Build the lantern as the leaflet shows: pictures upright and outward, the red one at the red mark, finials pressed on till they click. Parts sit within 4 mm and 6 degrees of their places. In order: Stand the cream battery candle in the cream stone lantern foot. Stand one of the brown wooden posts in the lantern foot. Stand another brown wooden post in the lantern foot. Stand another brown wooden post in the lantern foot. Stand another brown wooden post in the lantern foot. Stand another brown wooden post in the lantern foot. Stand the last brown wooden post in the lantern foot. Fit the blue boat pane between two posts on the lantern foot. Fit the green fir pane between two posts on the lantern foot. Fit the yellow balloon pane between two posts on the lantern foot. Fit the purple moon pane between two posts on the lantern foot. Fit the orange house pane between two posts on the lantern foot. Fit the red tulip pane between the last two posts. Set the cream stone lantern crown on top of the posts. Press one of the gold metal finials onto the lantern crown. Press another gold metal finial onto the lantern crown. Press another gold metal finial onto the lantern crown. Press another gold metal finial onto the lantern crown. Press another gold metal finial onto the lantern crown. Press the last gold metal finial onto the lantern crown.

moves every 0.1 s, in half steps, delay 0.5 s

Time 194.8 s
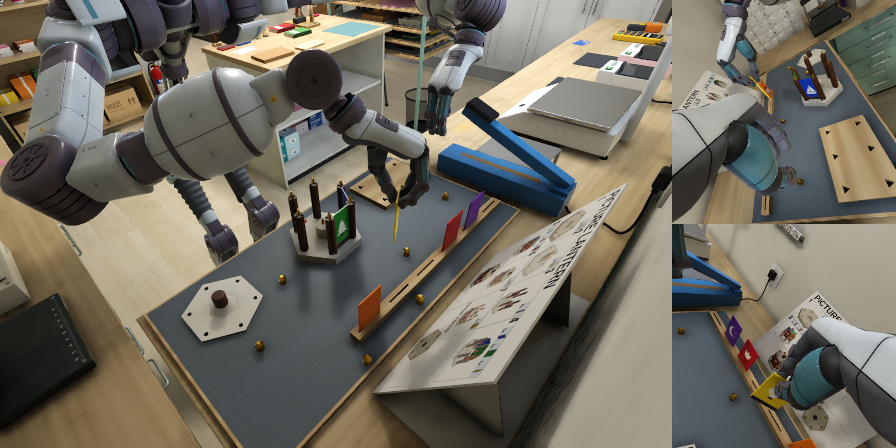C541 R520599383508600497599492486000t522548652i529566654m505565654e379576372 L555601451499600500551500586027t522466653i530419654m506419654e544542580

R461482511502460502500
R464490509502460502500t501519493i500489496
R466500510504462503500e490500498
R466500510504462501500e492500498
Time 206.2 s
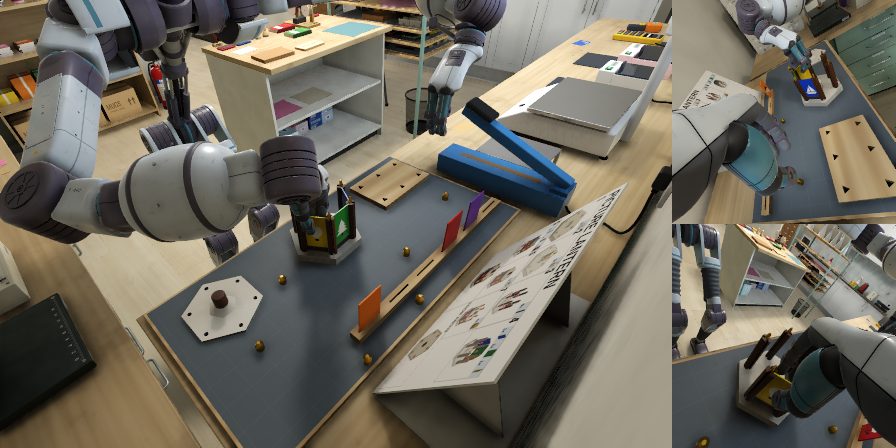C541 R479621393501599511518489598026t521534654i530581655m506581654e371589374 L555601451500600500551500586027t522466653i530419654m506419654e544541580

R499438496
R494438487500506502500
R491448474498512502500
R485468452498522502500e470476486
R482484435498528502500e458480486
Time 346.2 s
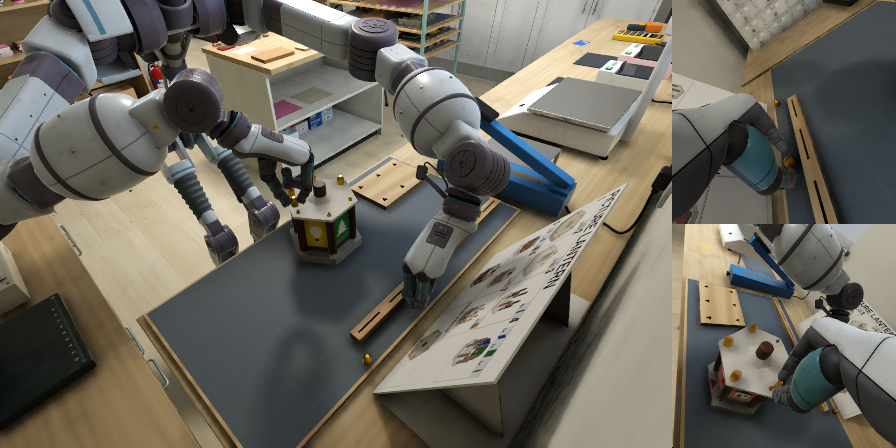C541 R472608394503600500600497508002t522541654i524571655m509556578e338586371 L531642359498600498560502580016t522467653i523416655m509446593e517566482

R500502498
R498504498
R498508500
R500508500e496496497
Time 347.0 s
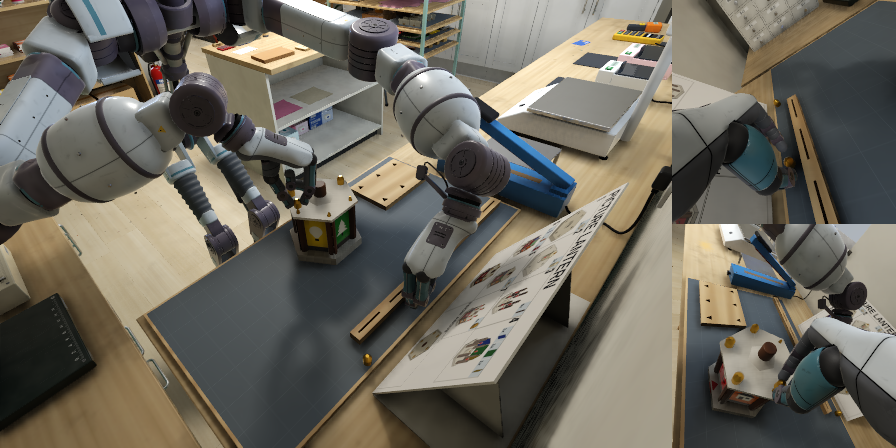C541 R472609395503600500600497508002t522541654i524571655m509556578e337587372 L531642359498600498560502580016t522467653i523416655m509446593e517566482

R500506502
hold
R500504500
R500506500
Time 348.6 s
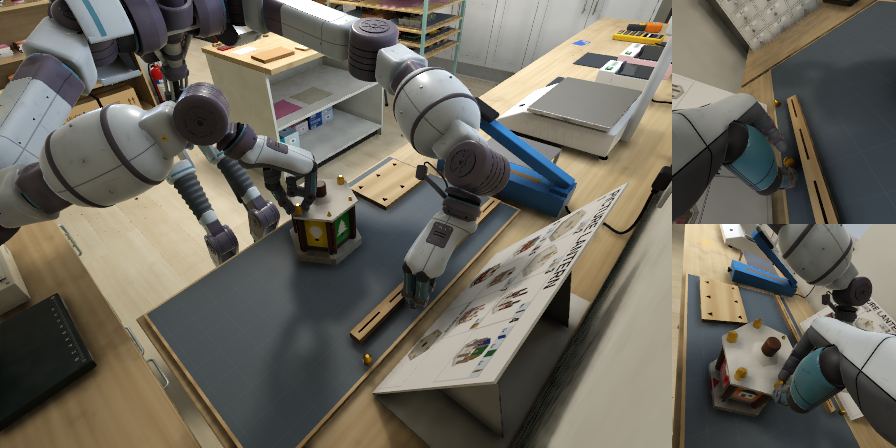C541 R473613395503600500600497508002t522541654i524571655m509556578e337587372 L531642359498600498560502580016t522467653i523416655m509446593e517567482

R500500500
hold
hold
hold
hold
hold
R500500500
hold
hold
hold
R500498500
hold
hold
R500498500
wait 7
R500500500
R500502500
hold
hold
hold
Rt501506498i501495498
Rt500499500i500499500
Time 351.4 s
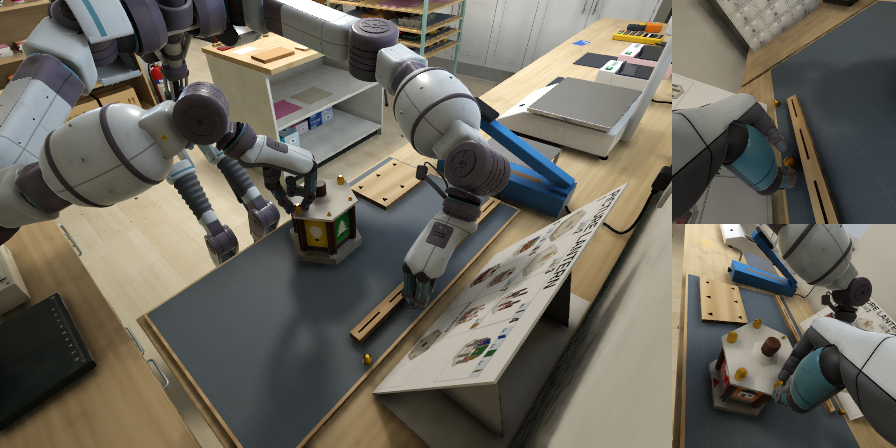C541 R472613395503600500600497508002t522541654i524571655m509556578e337587372 L531642359498600498560502580016t522467653i523416655m509446593e517567482

Ri500501500
hold
Rt500499500i500501500
Ri500501500
Rt500495500i499505500m500500501
Rt500493500i499509500m500500502
Ri499508500m500499509
Rt500498500i499505500m500499506
Rm500499509
Rm500500507
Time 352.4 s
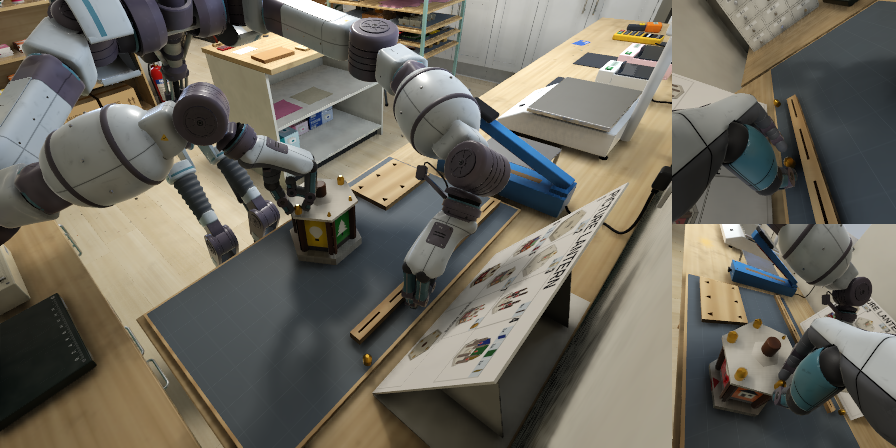C541 R472613395503600500600497508006t522538654i524574655m509556578e337587372 L531642359498600498560502580016t522467653i523416655m509446593e517567482

hold
hold
R500492500
R500480500
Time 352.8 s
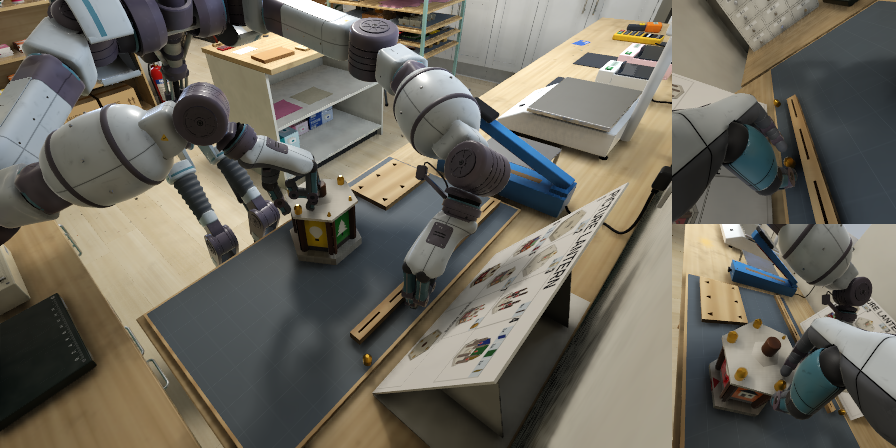C541 R472613395503600500600497508016t521532654i523583655m509555585e337587372 L531642359498600498560502580016t522467653i523416655m509446593e517567482

R502462498m499500501
R503450494
R506452479
R508464461
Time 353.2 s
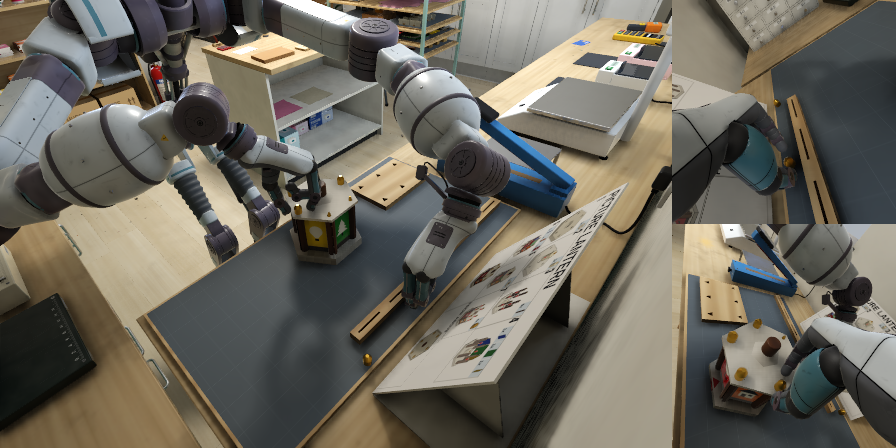C541 R472613395503600500600497508016t522533654i523583655m509554592e337587372 L531642359498600498560502580016t522467653i523416655m509446593e517567482

R511482443
R513494431
R515502423
R513504421
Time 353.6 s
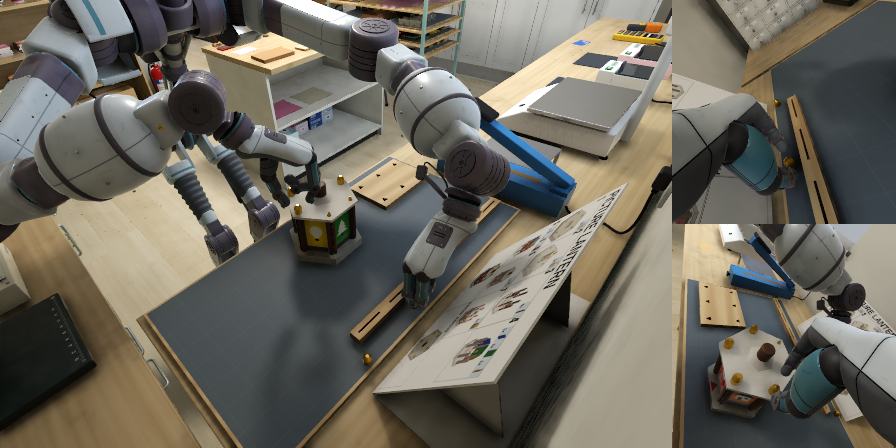C541 R473605394503600500600497508016t522533654i523583655m508554593e339584370 L531642359498600498560502580016t522467653i523416655m509446593e517566482

R513504421e511490496
R513502423
R517504424500498500500
R520510429500496500500
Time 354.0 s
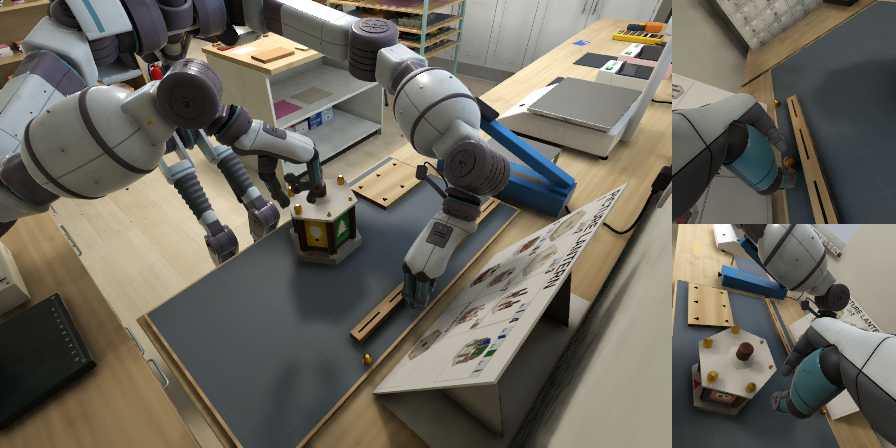C541 R475602384503600501600497509016t522533654i523583655m508554593e340583370 L531642359498600498560502580016t522467653i523416655m509446593e517567482

R527518434498490500500
R532524439498484500500
R537530444498480500500
R539534445498478500500
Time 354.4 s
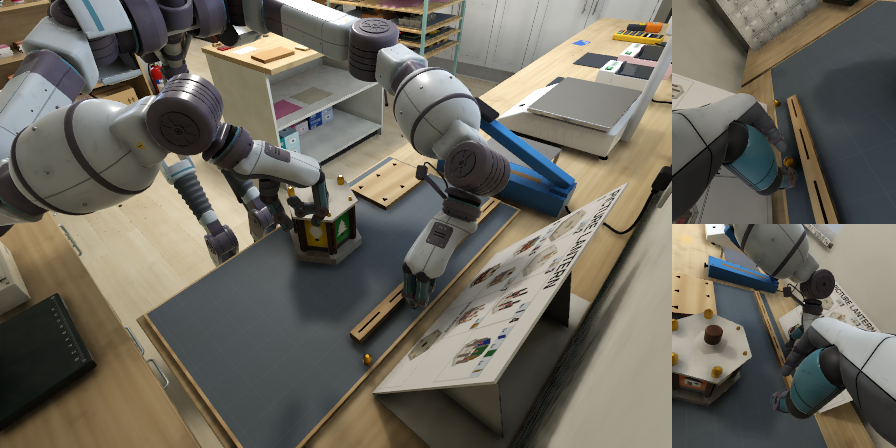C541 R477602369503600501600497509016t522533654i523583655m508554593e342581369 L531642359498600498560502580016t522467653i523416655m509446593e518567482

R541536447498476500500
R541538449500476500500
R541538449500476500500e578490509
R541536447498476502500e584484510
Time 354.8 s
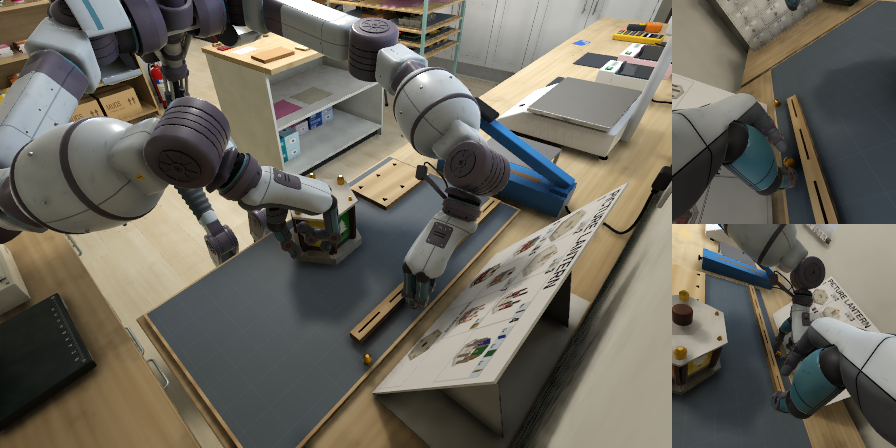C541 R483606354503600501598497517016t522533654i523583655m508554593e353582369 L531642359499600498560502580016t522467653i523416655m509446593e518567482

R543532445496476501500e593480514
R541540449498476502500e599482517
R537542454498480500500e592480520
R529548467498484500500
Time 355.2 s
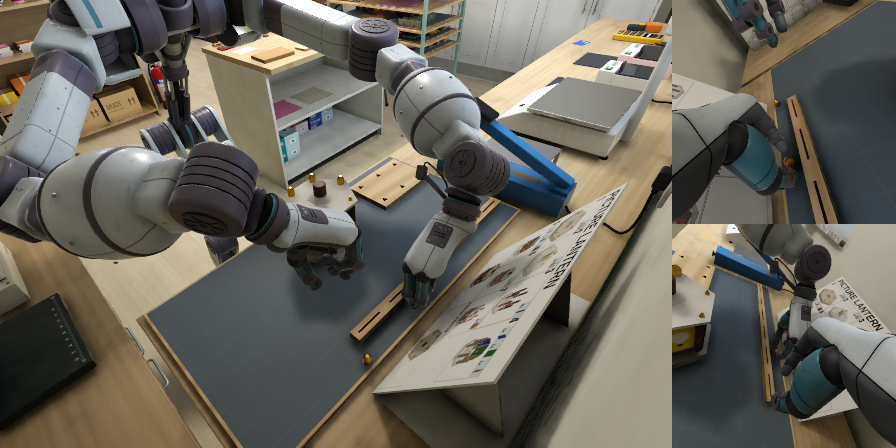C541 R491614343503600502594497533016t522533654i523583655m508554593e367583371 L531642359499600498560502580016t522467653i523416655m509446593e517566482

R518558479
R508566489498496502500
R503572494
R503566496
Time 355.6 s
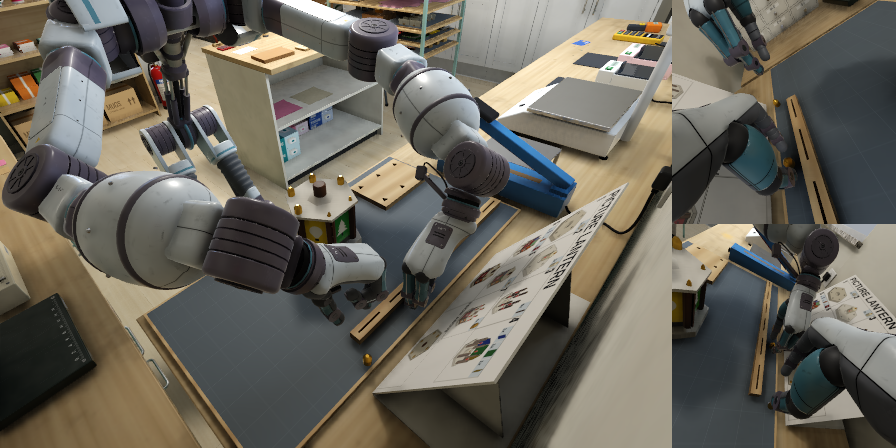C541 R499621332502600502587497549016t522533654i523583655m508554593e387579374 L531642359498600498560502580016t522467653i523416655m509446593e517567482

R500552498
R500536500
hold
R500504500
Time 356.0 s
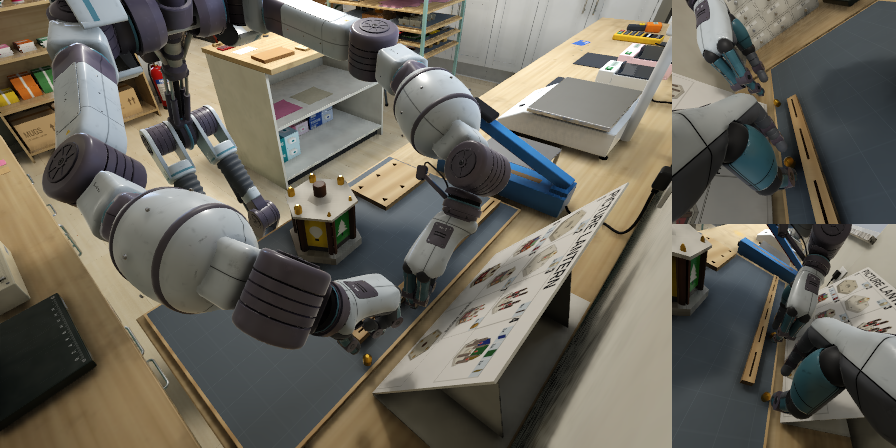C541 R503631329502600502584497554016t522533654i523583655m508554593e394579377 L531642359498600498560502580016t522467653i523416655m509446593e517567482

hold
hold
hold
L500502500
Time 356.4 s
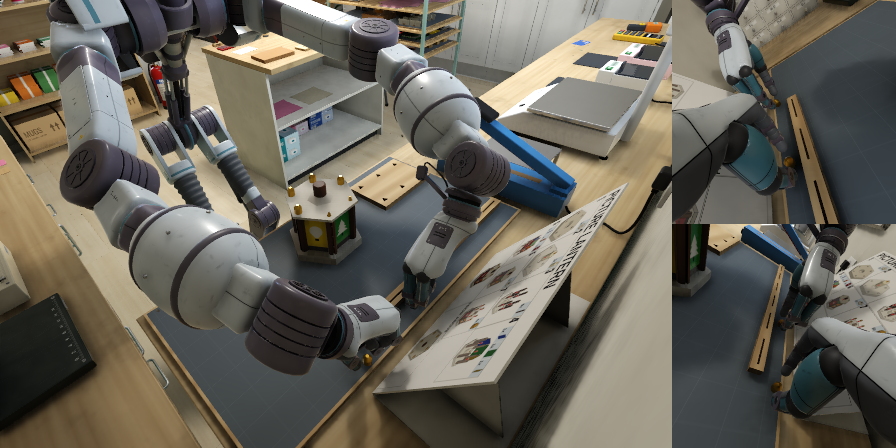C541 R503643328502600502584498554016t522533654i523583655m508554593e397583380 L531642359498600498560502580016t522467653i523416655m509446593e517566482

L500506500
L500508500
L500508500
L502508498
L500508498
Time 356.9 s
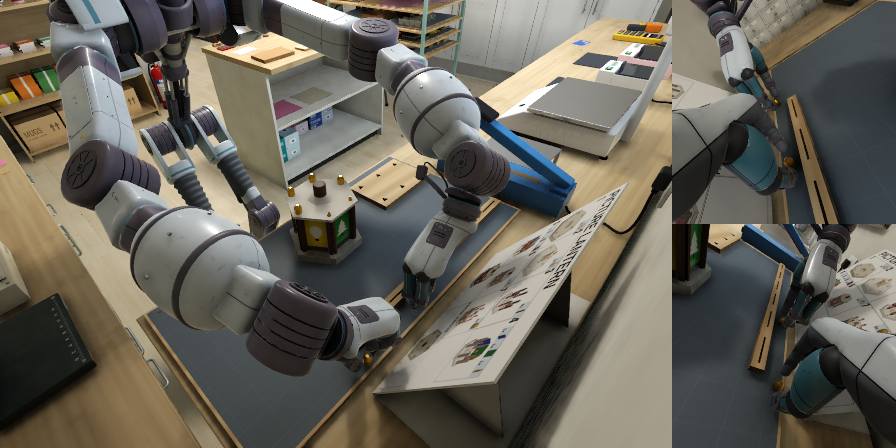C541 R503643328502600502584498554016t522533654i523583655m508554593e397583380 L531642359498600498560502580016t522467653i523416655m509446593e517566482

hold
hold
hold
Lt500498500i500503500
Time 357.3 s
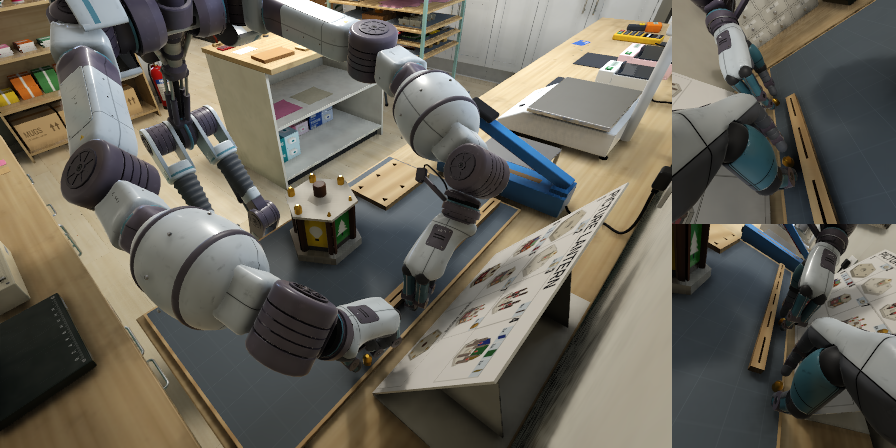C541 R503643328502600502584498554016t522533654i523583655m508554593e397583380 L531644358498600498560502580016t522467653i523416655m509446593e517568482

Lt500495500i501506500
L502502500
Lt500495500i501506500
Lt499496500i500506500
Lt499496500i500506500
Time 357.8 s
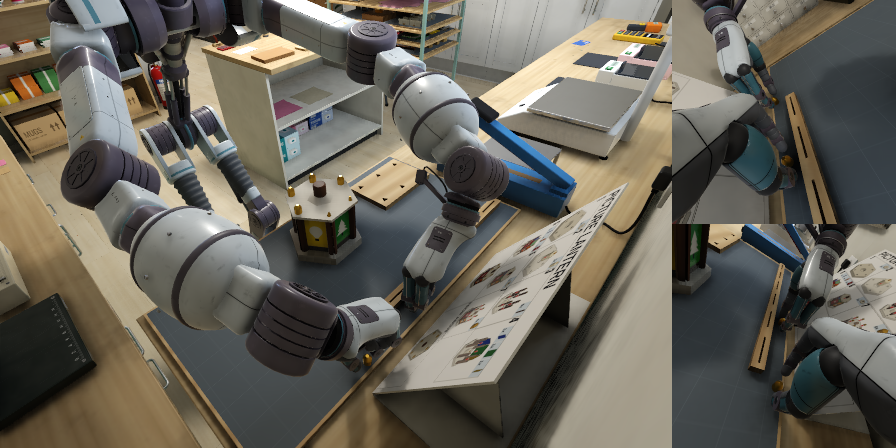C541 R503643328502600502584498554016t522533654i523583655m508554593e397583380 L531645358498600498560502580015t522467653i523417655m509446593e516568481

Lt499495500i500506500
Lt500499500i500502500
Lt500494498i501505498m500500499
L500502500t501490497i502509497m500500496
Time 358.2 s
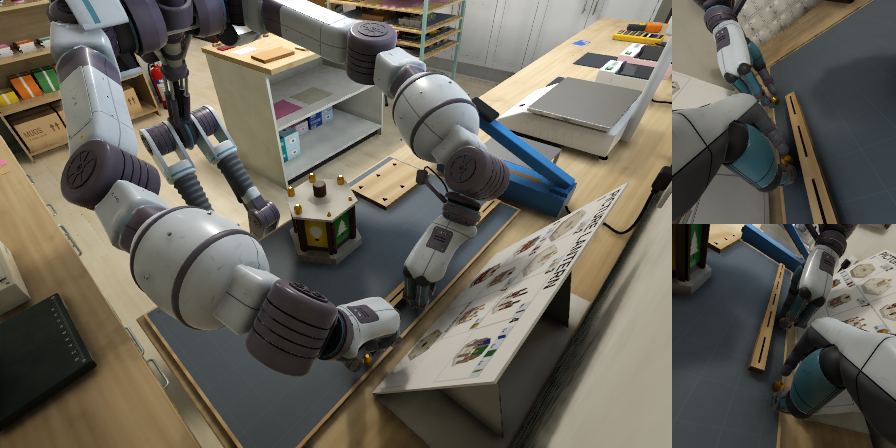C541 R503642328502600502584498554016t522533654i523583655m508554593e397583380 L531645358498600498560502580006t522462654i524425655m509446593e516568481

Lt501487496i502512496
Lm500500496
Lt502487496i502512496m500500496
Lm500500496
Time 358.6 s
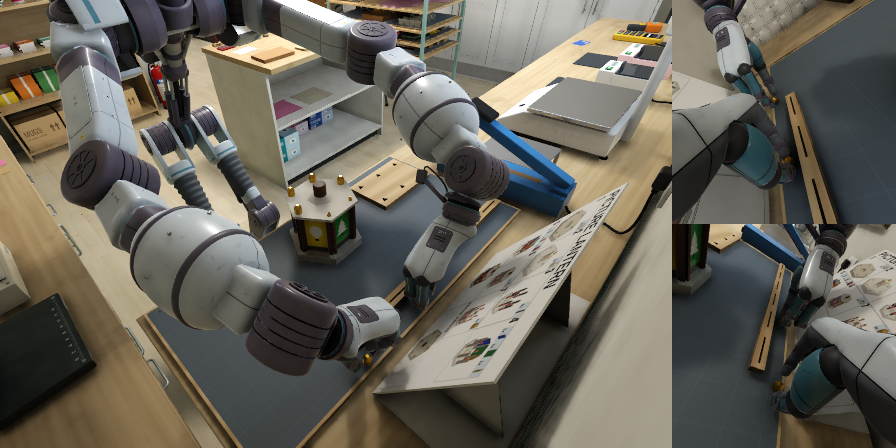C541 R503643328502600502584498554016t522533654i523583655m508554593e397583380 L531644358499600498560502580004t521461654i524427656m509446593e516568481

Lt502488497m500500496
hold
Lm500500496
hold
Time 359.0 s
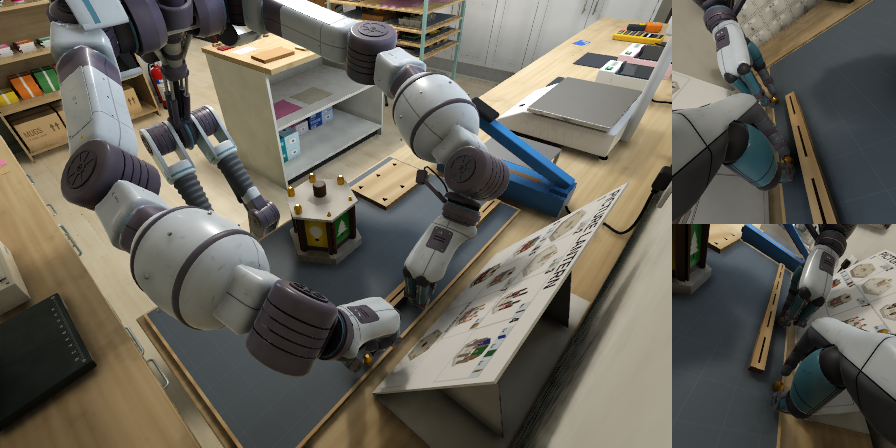C541 R503643328502600502584498554016t522533654i523583655m508554593e397583380 L531645358498600498560502580002t521459653i524428655m509446588e516568481

Lm500500497
Lm500499498
hold
hold
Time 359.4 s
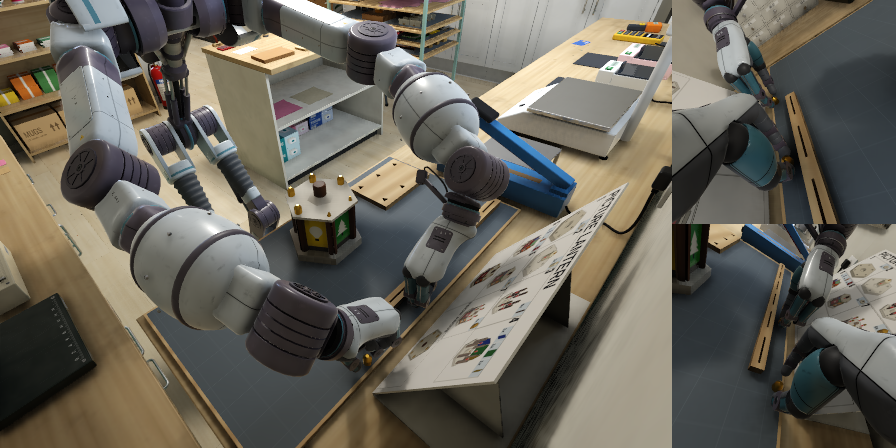C541 R503643328502600502584498554016t522533654i523583655m508554593e397583380 L531645358498600498560502580002t521459653i525428655m509446583e516568481

L500488500
L498474500
L498452502
L493440507500498500500t503488497i501512496m500500499
L486436520500496500500e540454545
L477440534500492500500e551450561
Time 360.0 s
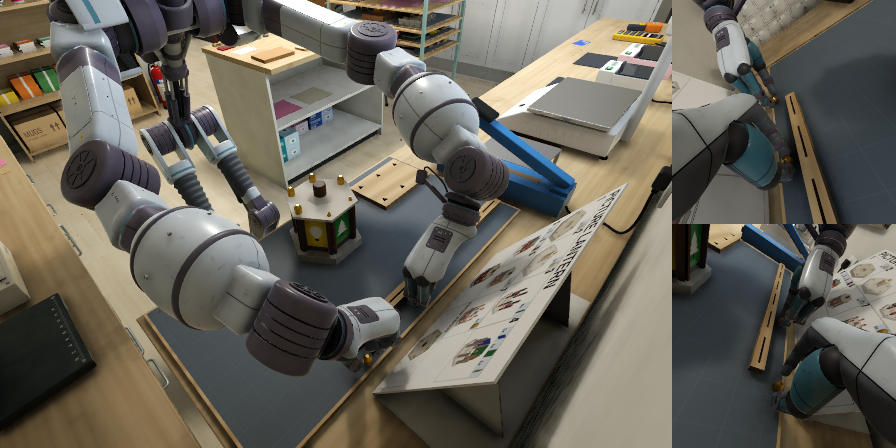C541 R503643328502600502584498554016t522533654i523583655m508554593e397583380 L531645358498600498560502580002t521459653i525428655m509444579e517568482

L471446545500490502500e553450572
L466448548500490502500
L464450550500488502500
L461450552500488502500
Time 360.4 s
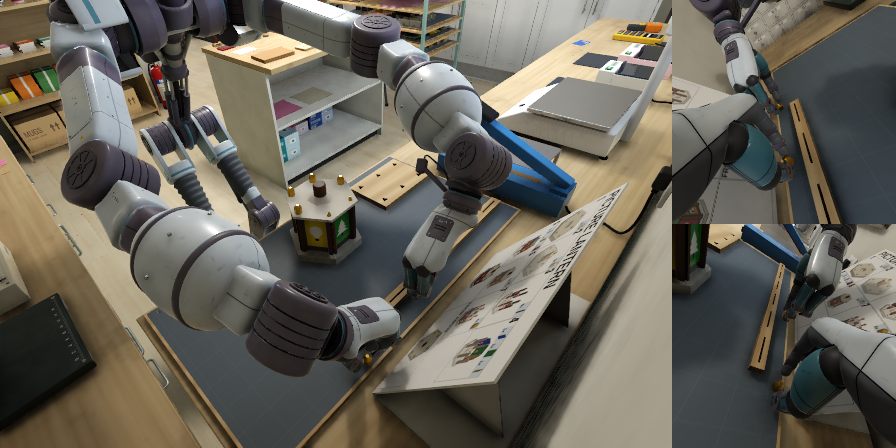C541 R503643328502600502584498554016t522533654i523583655m508554593e397583380 L530635359499600498560502580002t521459653i524428655m509444579e522561487

L465450552500488502500e532446563
L467450553502490502500
L466452550502490502500
L466454550502488500500
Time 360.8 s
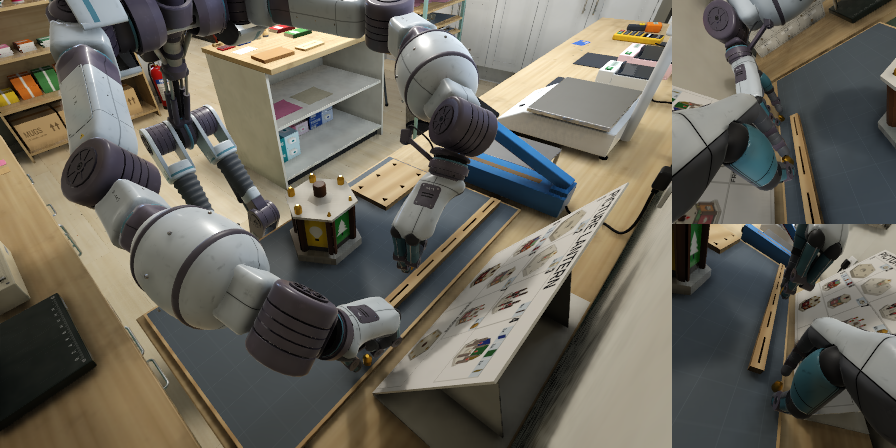C541 R503642328502600502584498554016t522533654i523583655m508554593e397582380 L525625367499600498555502584002t521459653i524428655m509444579e530553497

L464458550500488500500e516446554
L463464554500488502500e512446551
L458480557502488502500
L458486557500488502500
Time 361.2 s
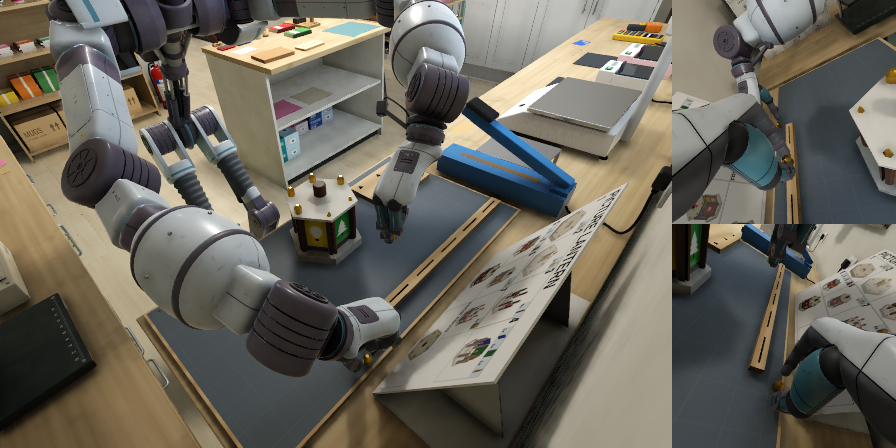C541 R503642328502600502584498554016t522533654i523583655m508554593e397582380 L517614378499600498547502588002t521459653i524428655m509444579e538541513

L456506561502490500500e508470544
L458510557502494500500e506472542
L467510543500496500500e503482527
L478510528e502492519
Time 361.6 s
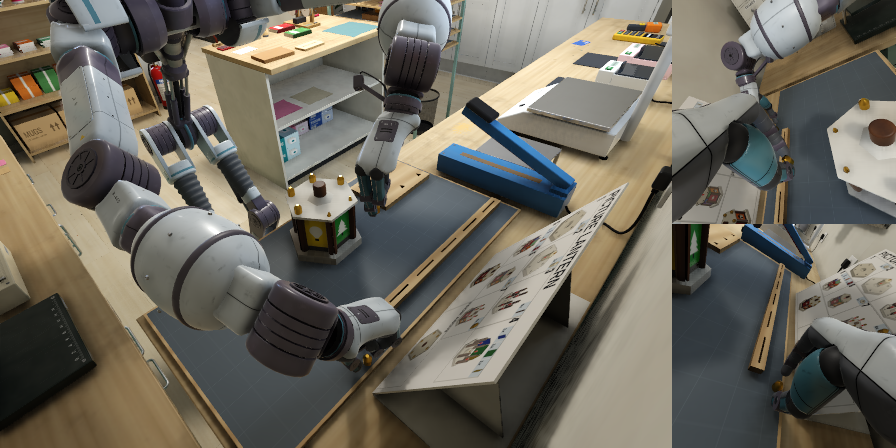C541 R503643328501600502584498554016t522533654i523583655m508554593e397582380 L510607389499600497539503592002t521459653i524428655m509444579e540530524

L491512515
Lt504487496
hold
hold
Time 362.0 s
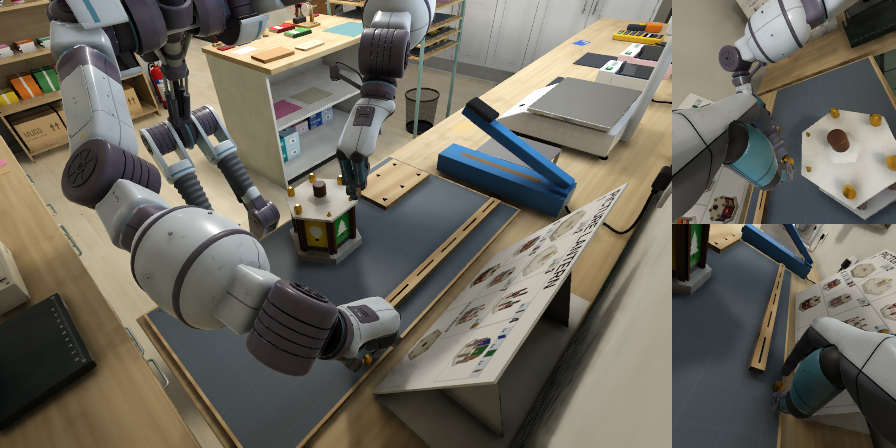C541 R503643328502600502584498554016t522533654i523583655m508554593e397582380 L501607400500600498533502594002t521459653i524428655m509444579e541524532

hold
L498500500
L498504498
L498508498t501488497
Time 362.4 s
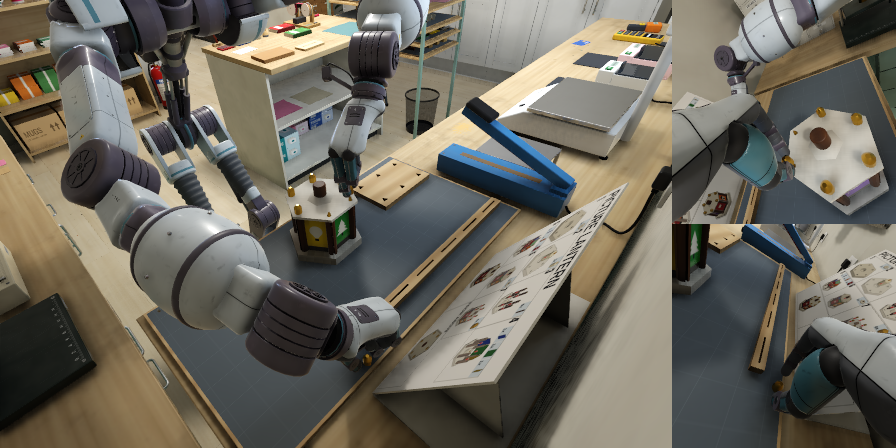C541 R503643328502600502584498554016t522533654i523583655m508554593e397583380 L499608403499600497533503595002t522459653i524428655m509444579e542525533

L500510498
L502508500
L500506500
L500504500
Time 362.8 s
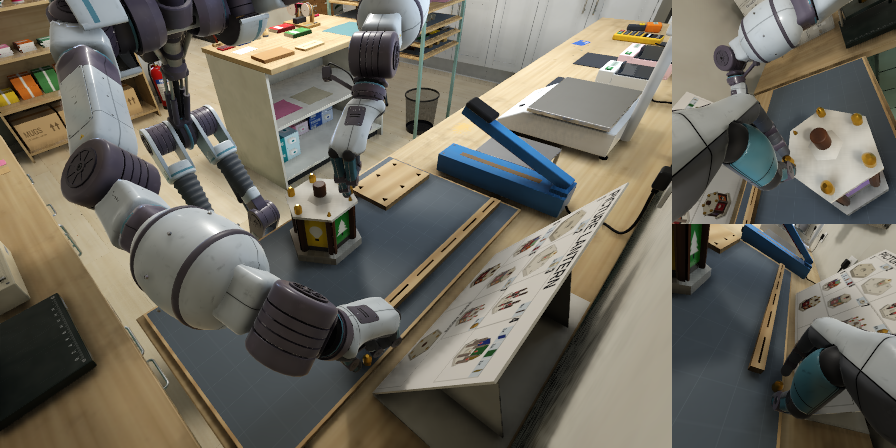C541 R503643328502600502584498554016t522533654i523583655m508554593e397583380 L499608403499600497533503594002t523459653i524428655m509444579e542525533

L500504498
L502504498
L500504500
L500504500
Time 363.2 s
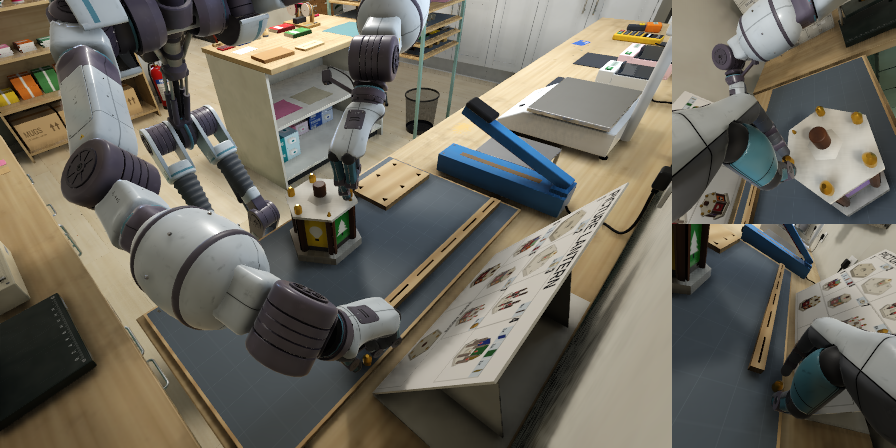C541 R503643328502600502584498554016t522533654i523583655m508554593e397583380 L499610402499600497533503594003t523459653i524428655m509444579e542525533

L500504500
L500506500
hold
L500506500
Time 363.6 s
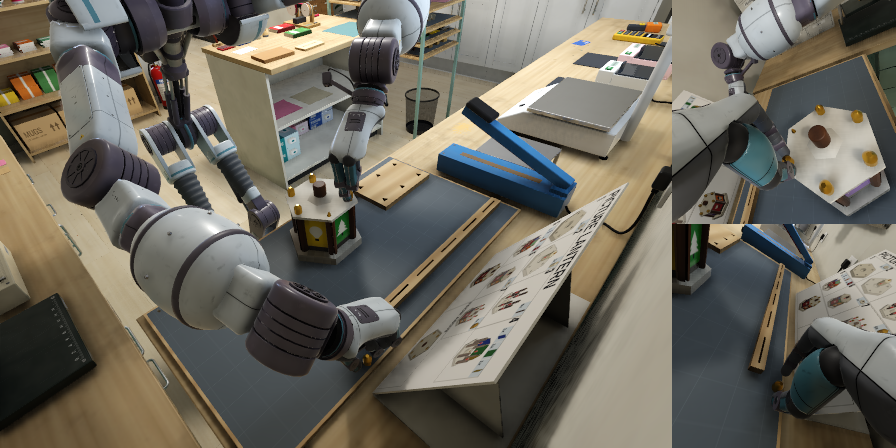C541 R503643328502600502584498554016t522533654i523583655m508554593e397583380 L499611402499600497533503594003t523459653i524428655m509444579e542526532

hold
L500506500
hold
L500506500
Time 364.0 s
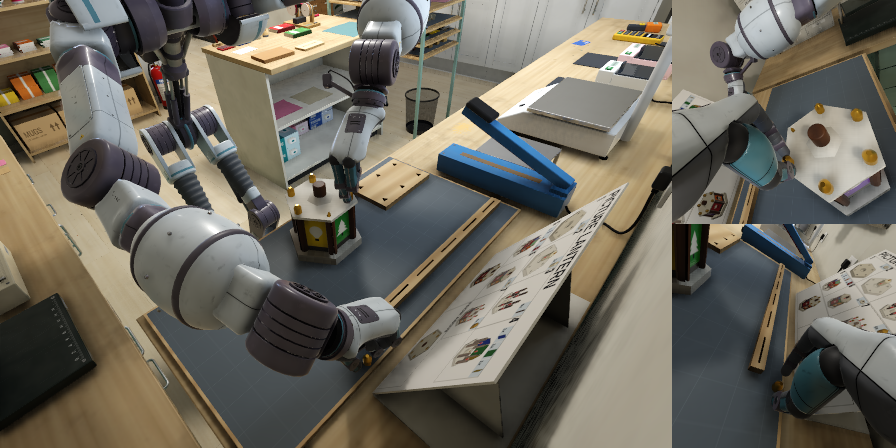C541 R503643328502600502584498554016t522533654i523583655m508554593e397583380 L499612402499600497533503594003t523459653i524428655m509444579e542527532

L500508500
hold
L500500500t500488497
hold
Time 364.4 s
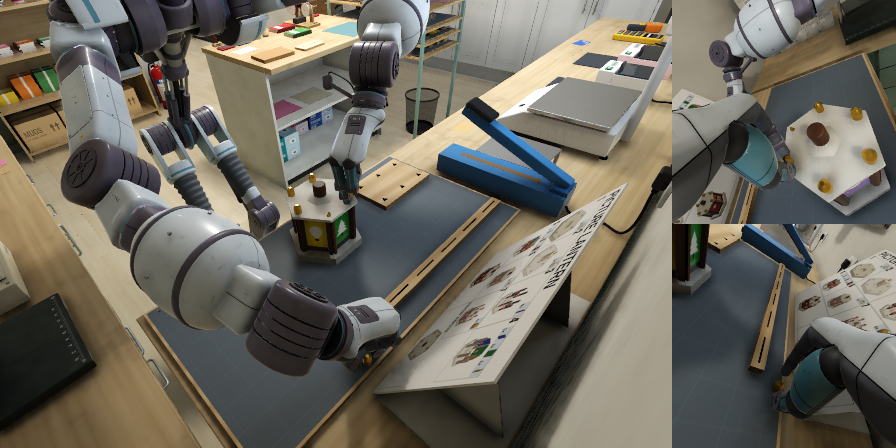C541 R503642328502600502584498554016t522533654i523583655m508554593e397583380 L499613402499600497533503594003t523459653i524428655m509444579e542527532

hold
hold
hold
hold
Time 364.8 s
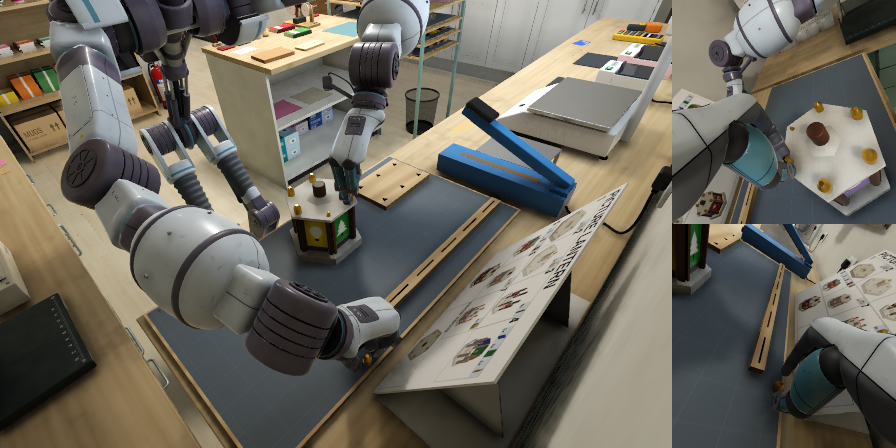C541 R503642328502600502584498554016t522533654i523583655m508554593e397583380 L499613402499600497533503594002t523459653i524428655m509444579e542527532

hold
L500500500
L500498500
L500496500
hold
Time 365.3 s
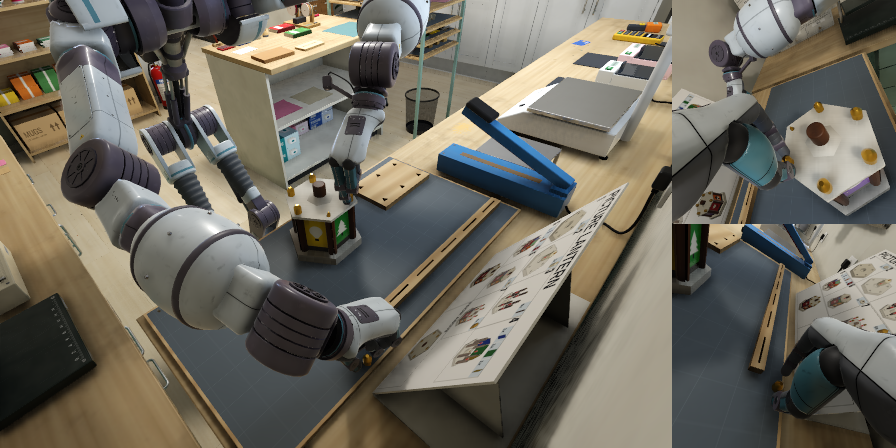C541 R503643328502600502584498554016t522533654i523583655m508554593e397583380 L499613402499600498533503594003t522459653i524428655m509444579e542527532

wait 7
L500500500
L500502500
hold
hold
hold
Lt500494498i501506498
Lt499500500i500501500
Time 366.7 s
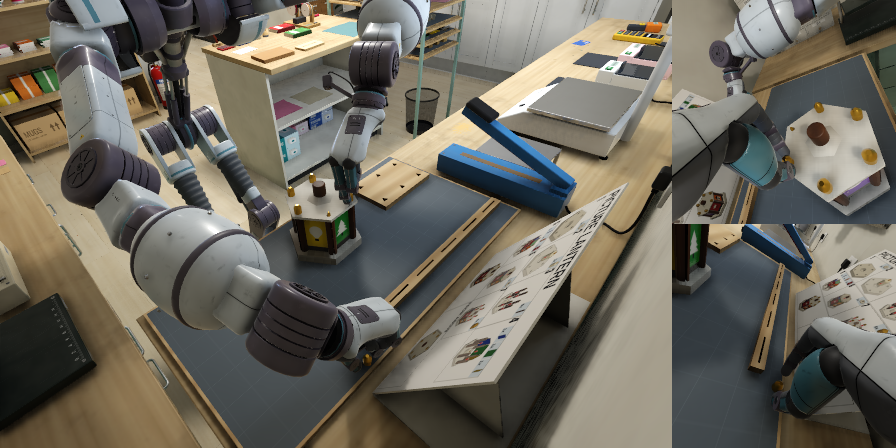C541 R503643328502600502584498554016t522533654i523583655m508554593e397583380 L499613402499600497533503594003t522459653i524428655m509444579e542527532

Lt500501500i500499500
hold
Lt500501500i500499500
hold
Lt500505500i499495500m500500501
Lt500509499i499491499m500500502
Li499491499m500501509
Lt499503500m500501506
Lt500499500m500503506
Lm500502505
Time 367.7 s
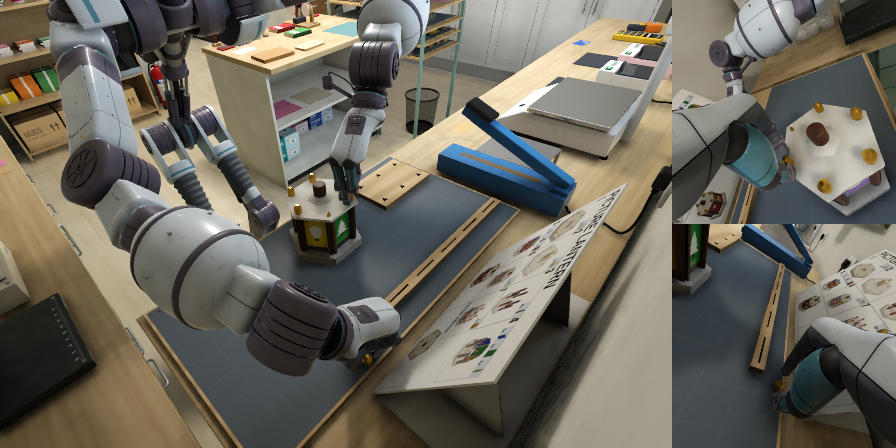C541 R503643328502600502584498554016t522533654i523583655m508554593e397583380 L499613402499600497533503594008t522463654i524425655m509444579e542527532

Lt500498500
hold
Lm500499502
Li500501500
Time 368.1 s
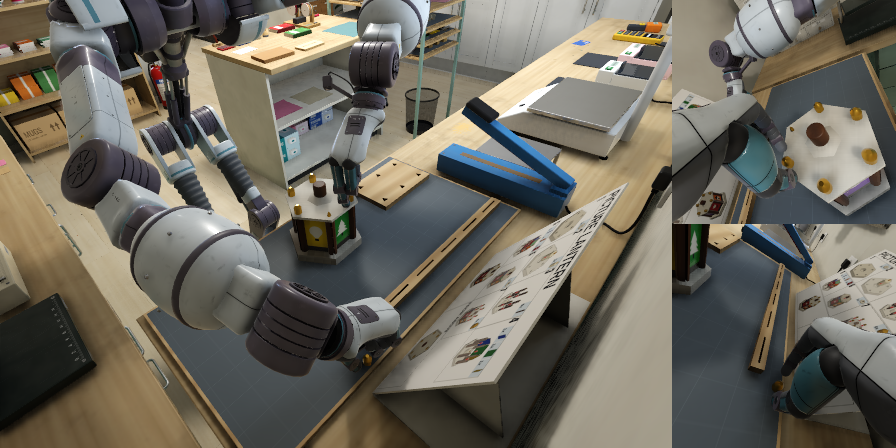C541 R503643328502600502584498554016t522533654i523583655m508554593e397583380 L499613402499600497533503594018t522469653i523416654m509446586e542527532

Lm500499502
L500498500m500499502
L500486500
L500468500
L504448503
L511438508502502500500e499476516
L533450519502504500500e504490531
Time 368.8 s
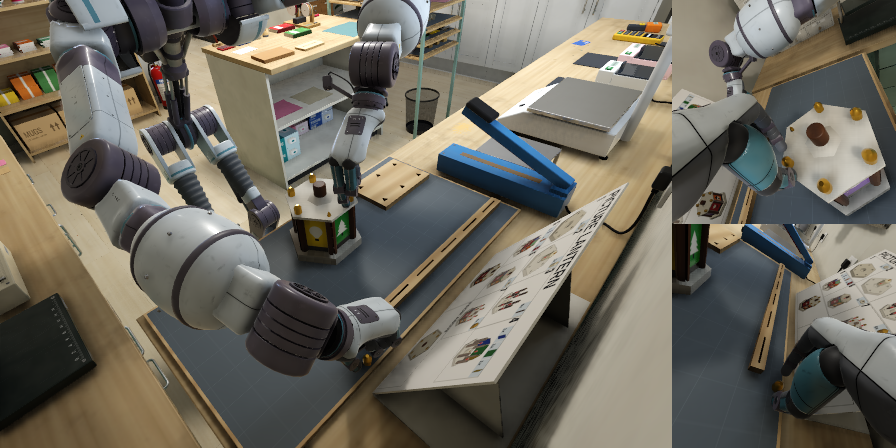C541 R503643328502600502584498554016t522533654i523583655m508554593e397583380 L499613402499600497533503594015t522467653i523417654m509447592e542527532

L555472531502508500500e508506544
L571496544502508500500e512522553
L575498545500510500500e512526555
L575494543500510500500e508524551
